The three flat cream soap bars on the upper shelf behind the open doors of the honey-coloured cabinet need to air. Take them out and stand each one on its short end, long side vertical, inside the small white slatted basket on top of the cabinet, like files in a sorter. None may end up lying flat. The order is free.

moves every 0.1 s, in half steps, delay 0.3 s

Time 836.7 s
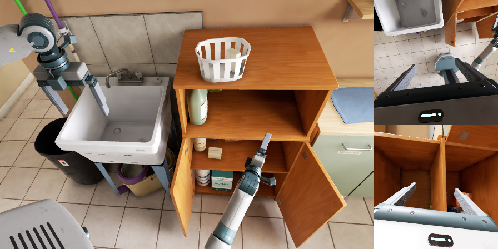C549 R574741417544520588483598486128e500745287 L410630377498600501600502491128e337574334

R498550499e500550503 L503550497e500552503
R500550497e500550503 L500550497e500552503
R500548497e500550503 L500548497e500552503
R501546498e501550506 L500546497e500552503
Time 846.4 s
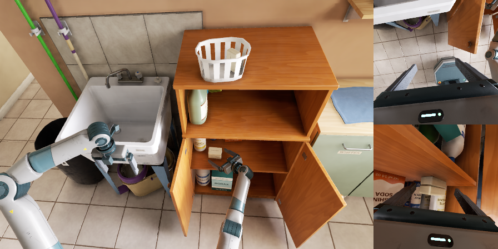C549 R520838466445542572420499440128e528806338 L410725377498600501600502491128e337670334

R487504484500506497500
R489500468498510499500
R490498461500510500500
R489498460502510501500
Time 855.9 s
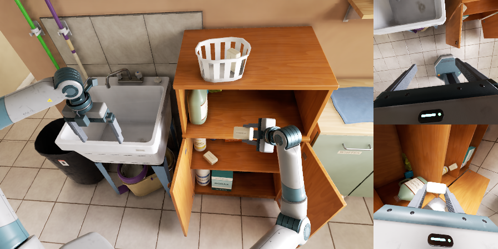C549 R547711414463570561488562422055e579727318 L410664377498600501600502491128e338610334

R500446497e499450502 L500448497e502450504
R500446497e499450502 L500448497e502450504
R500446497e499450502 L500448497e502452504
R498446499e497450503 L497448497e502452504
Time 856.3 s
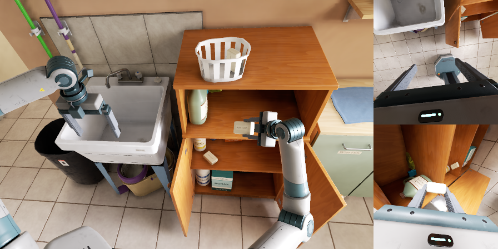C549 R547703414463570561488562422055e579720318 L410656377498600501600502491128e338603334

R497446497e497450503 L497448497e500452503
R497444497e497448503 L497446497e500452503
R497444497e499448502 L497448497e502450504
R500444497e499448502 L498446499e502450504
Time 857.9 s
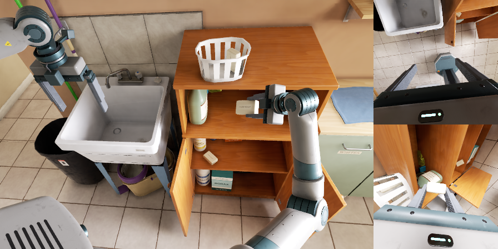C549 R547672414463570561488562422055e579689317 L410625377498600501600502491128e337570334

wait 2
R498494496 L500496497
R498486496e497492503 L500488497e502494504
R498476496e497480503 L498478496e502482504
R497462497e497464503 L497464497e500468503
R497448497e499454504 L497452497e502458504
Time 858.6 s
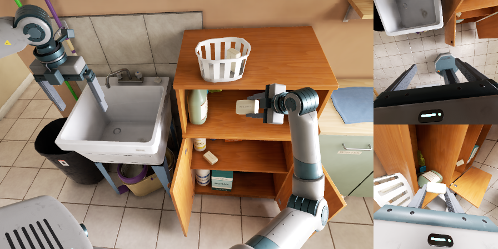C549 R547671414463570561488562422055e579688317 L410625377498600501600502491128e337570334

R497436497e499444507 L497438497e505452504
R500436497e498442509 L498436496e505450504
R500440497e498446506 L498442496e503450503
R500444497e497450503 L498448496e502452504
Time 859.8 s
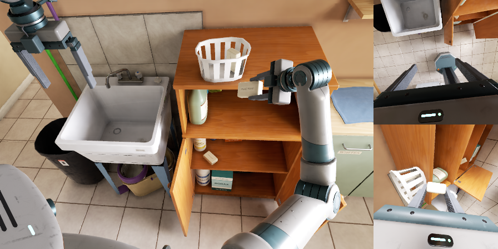C549 R547647414463570561488562422055e579665318 L410600377498600501600502491128e338547334

R497446497e497448503 L497448497e502452504
R497446497e497450503 L498448496e502452504
R498448496e497450503 L498450496e502452504
R498454496e497454500 L498456496e501454506
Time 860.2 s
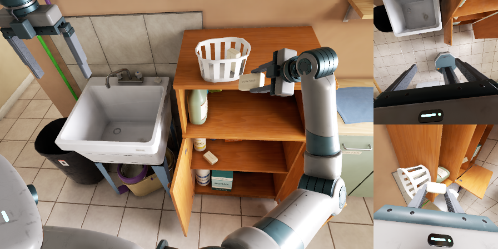C549 R547638414463570561488562422055e579656318 L410592377498600501600502491128e338538334

R497466497e497464497 L497468497e499464507
Le499480507
hold
hold
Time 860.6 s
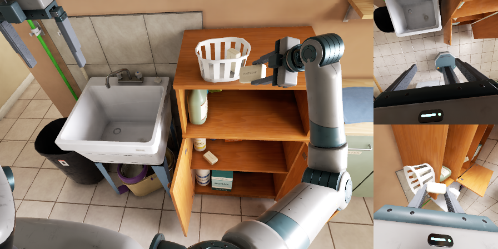C549 R547629414463570561488562422055e579647317 L410583377498600501600502491128e338529334

hold
R498494496
hold
R498490499501500498500
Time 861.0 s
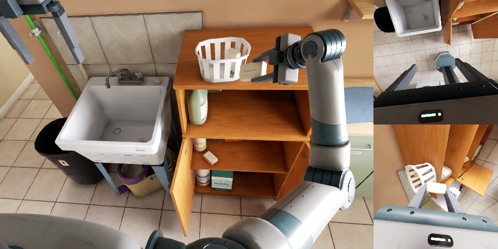C549 R547628414463570561488562422055e579645317 L410581377498600501600502491128e337526334

R497474507505500491500
R494452523508498483500
R490430541510496472500
R486416556512494463500 L497498497
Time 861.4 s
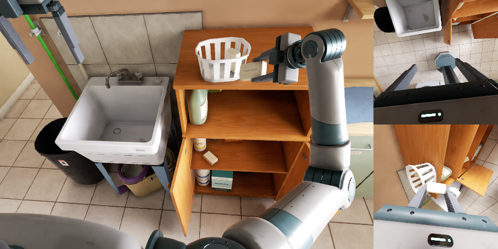C549 R547627414464570562488562423055e579644317 L410581377498600501600502491128e337526334

R484410572508494458500
R481414585505492455500
R471428597499492456500
R457448604495490455500
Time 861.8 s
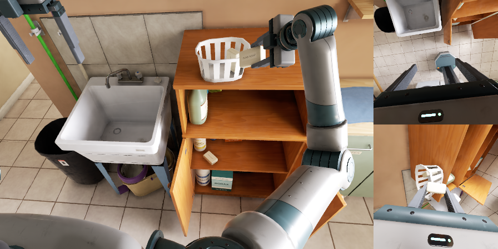C549 R546616422474572565502567426055e577635325 L410581377498600501600502491128e337526334

R446476605489490456500
R440496603485490457500
R438508594484490459500
R442510579483490461500
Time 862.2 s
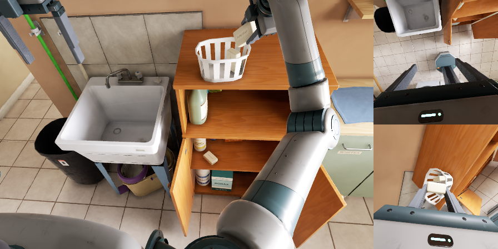C549 R541605440490578562523562425055e568617340 L410581377498600501600502491128e337526334

R454508558484492462500
R464502538485492465500
R472496522486492466500
R478492511487492469500
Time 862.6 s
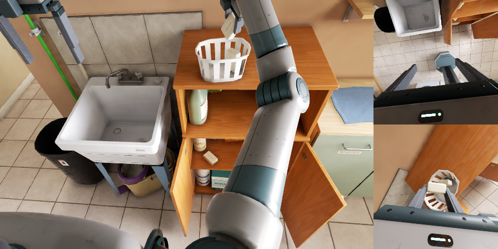C549 R531607456507585553542545421055e550601354 L410581377498600501600502491128e337526334

R483492505487494472500
R487492500486494476500
R490492497488496480500
R491492495488496483500
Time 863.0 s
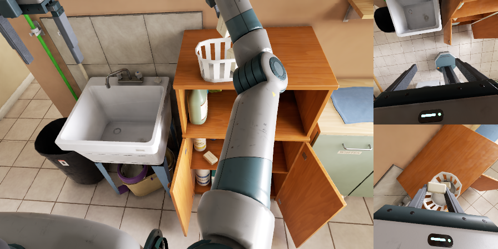C549 R526607461522586545553528420055e537591359 L410581377498600501600502491128e337526334

R491492492490496484500
R493494492490496484500
R495500491488496486500
R496508492488496486500
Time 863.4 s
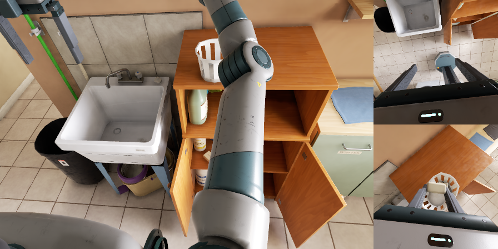C549 R524606461532586539558515420055e528585361 L410581377498600501600502491128e337526334

R499522494489496488500
R502532494492498491500
R502528494
hold
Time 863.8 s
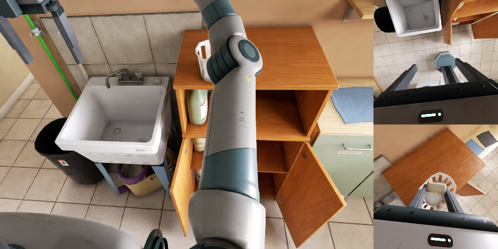C549 R523607461539586534561504421055e521582362 L410581377498600501600502491128e337526334

hold
R502498494
hold
R501502496
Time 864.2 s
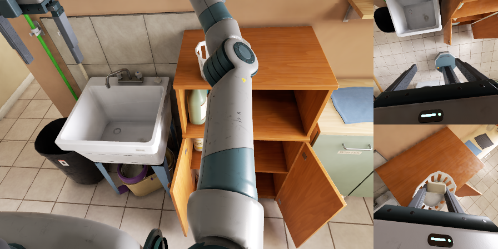C549 R523611461541586532561500421055e520584362 L410581377498600501600502491128e337526334

R501524496497500503500
R504550495494500508500
R508572499490500512500
R512582502489500514500
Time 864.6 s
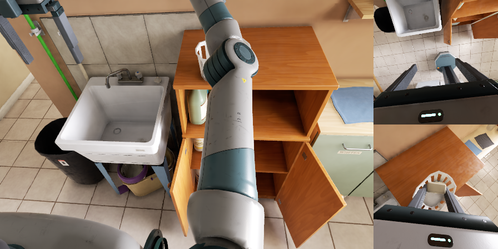C549 R524611461541586532561500421055e520584362 L410581377498600501600502491128e337526334

R508588499
R504588495498500506500
R499582492
R500574490
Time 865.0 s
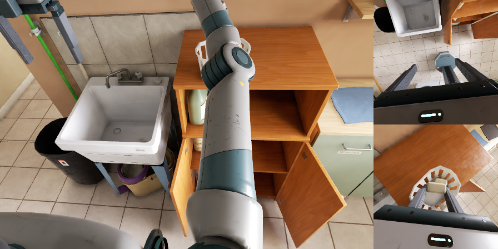C549 R525624462535590526561499421055e518587363 L410581377498600501600502491128e337526334

R499560492e506534499
R501548493
R502536494
R502528494
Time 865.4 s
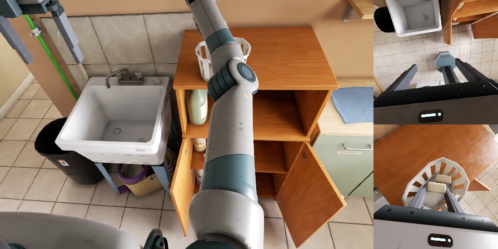C549 R525639461533591526561500421055e522598363 L410581377498600501600502491128e337526334

R499522494
R498516496
hold
R500502497
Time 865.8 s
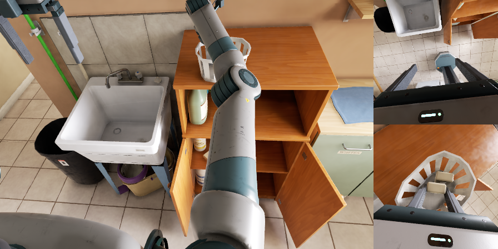C549 R525646461533591526561500421055e524602362 L410581377498600501600502491128e337527334

hold
hold
hold
hold
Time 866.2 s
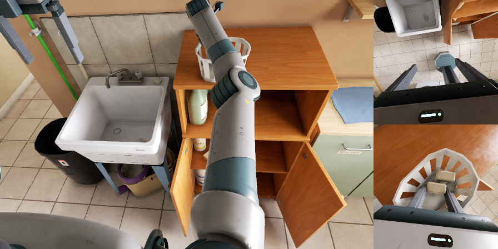C549 R525648461533591526561500421055e523604362 L410581377498600501600502491128e337527334

hold
R501498493
R502496491
hold
R501496493
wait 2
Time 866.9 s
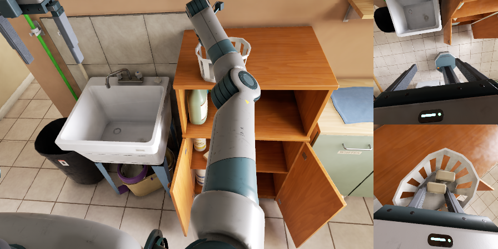C549 R525648461533591526561500421055e524604362 L410581377498600501600502491128e337527334

R499498494
R499500494
hold
R501502496498500499500
hold
R501504496
R502498494
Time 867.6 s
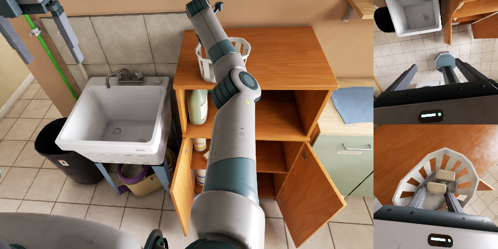C549 R525648461533591526561500421055e524604362 L410581377498600501600502491128e337527334

hold
hold
hold
hold
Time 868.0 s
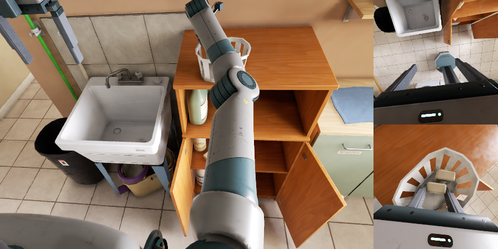C549 R525648461534591525561499421055e523604362 L410581377498600501600502491128e337527334

hold
R502498494500500500515
R501498496500500500513
R501498496
hold
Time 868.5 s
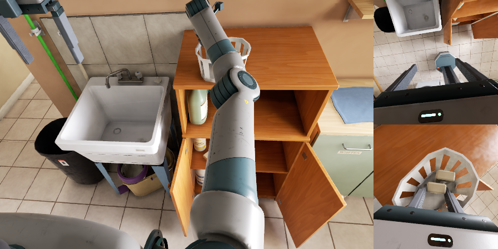C549 R525648461533591525561499421055e523604362 L410581377498600501600502491128e337527334

R501486496
R502468494
R504448495
R505430497
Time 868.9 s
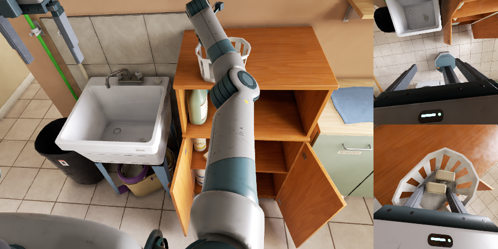C549 R525648461533591525561499421068e523604362 L410581377498600501600502491128e337527334

R504414495
R502398494
R505390491503500503524
R507388488508502506500
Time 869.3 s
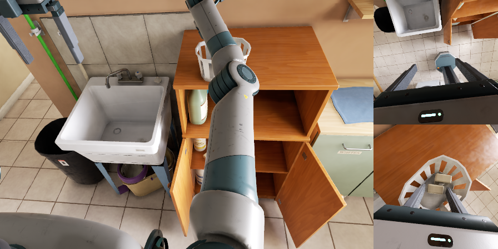C549 R525639461533591525561499421068e522599363 L410581377498600501600502491128e337527334

R514404483511504512500
R518428481513506516500
R520456478515508520500
R522474476517508521500
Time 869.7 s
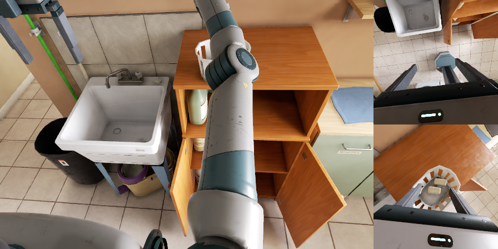C549 R526620461532591527561503421092e521588363 L409581377498600501600502491128e337527334

R523486472515508523500e576532482
R522492469516510525500e572540481
R523498465513510528500e572546478
R521506461514512534500e570554474
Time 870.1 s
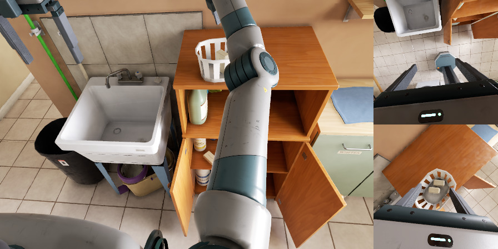C549 R529613458523591535556517419092e532589360 L410581377498600501600502491128e337527334

R522512456511512537500e567558471
R523518449509514540500
R522522444506514541500
R519526438505514542500
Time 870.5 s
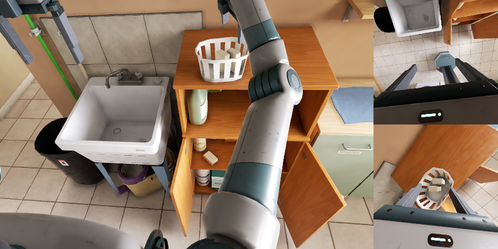C549 R533613452509590542546533418092e546597356 L410581377498600501600502491128e337527334

R514530434502514542500e569566445
R509532431501514544500e573558441
R506536425499514543500e578558429
R504542418499512543500e573568422
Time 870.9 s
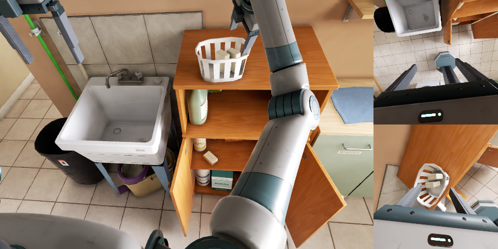C549 R537617443490588546529547416092e558610349 L410581377498600501600502491128e337527334

R500546413499512543500e565578416
R494548408502512542500e554592410
R489546412503510538500
R485540419505508532500
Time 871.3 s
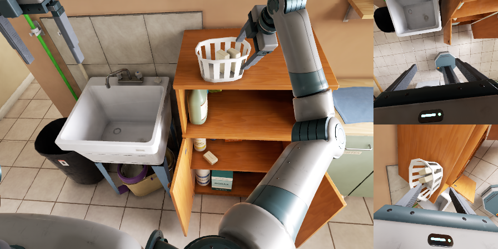C549 R538624430473583548509552415092e572621337 L410581377498600501600502491128e337527334

R486526440505506522500
R489514466
hold
hold
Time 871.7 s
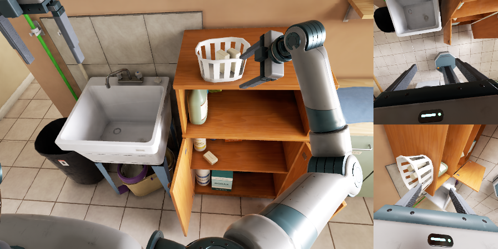C549 R537631415459574553492555417092e581637320 L410581377498600501600502491128e337527334

hold
hold
hold
hold
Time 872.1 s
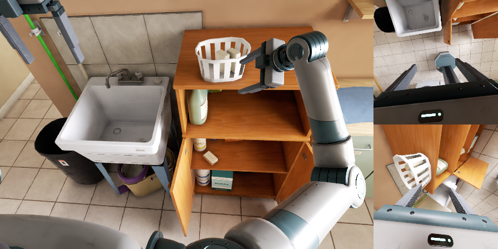C549 R536633413457573554489555417092e582641316 L410581377498600501600502491128e337527334

R497496497
hold
R496498499
hold
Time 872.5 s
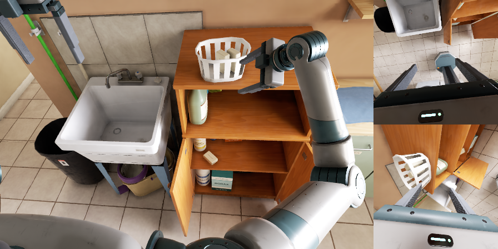C549 R536633413457573554489555417092e582641316 L410581377498600501600502491128e337527334

hold
hold
L498500496
R498504496 L498504496
R497510497e496512505 L497512497e503514505
